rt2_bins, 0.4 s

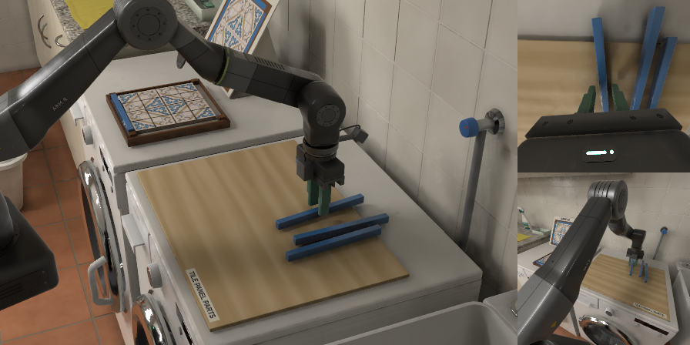R 667 -304 37, 0 0 -100, -15 -99 0, 30. Base. Camera -176 -1273 928, 49 69 -54, 81 -59 -1

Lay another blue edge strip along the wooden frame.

0 128 128 126 128 128 128 255 128 128 128
